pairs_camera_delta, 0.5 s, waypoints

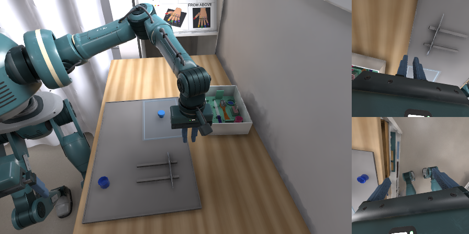R -377 205 457, -1 70 72, -89 33 -33, 110. L 41 64 598, 0 69 72, -99 7 -7, 15. Base. Camera 565, 1 -70 -72

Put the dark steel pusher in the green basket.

R: position x=+0 y=+0 z=+0 | L: position x=-56 y=+52 z=-39 rotation rx=-0.2 ry=-1.4 rz=-1.0 | base forward=+0 left=+0 turn_left=+0.0
